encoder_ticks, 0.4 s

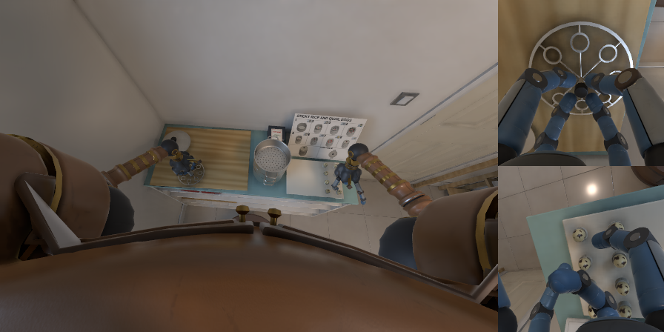R joints 85 53 -116 92 47 -89 -9, 434 -516 95, -27 -18 -95, 80 51 -33, 96, tips 0 -141 158, 35 0 179, 0 -26 113, -35 0 179. L joints 90 55 -126 100 46 -68 77, 450 427 67, -1 0 -100, -70 -71 0, 25, tips 0 22 179, 23 0 179, 0 -23 179, -23 0 179. Torso joints 649. Base. Camera 93 6 1050, 39 4 -92, 10 -100 0
3019,2656,724,3098,2577,1034,1944,96,0,-141,158,35,0,179,0,-26,113,-35,0,179,3069,2677,613,3189,2570,1273,2922,25,0,22,179,23,0,179,0,-23,179,-23,0,179,649,0,0,2048

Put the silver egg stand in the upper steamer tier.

3020,2656,724,3098,2577,1034,1944,95,0,-141,158,34,0,178,0,-26,113,-35,0,179,3069,2677,612,3189,2570,1274,2922,10,0,15,179,15,0,179,0,-15,179,-15,0,179,649,0,0,2048
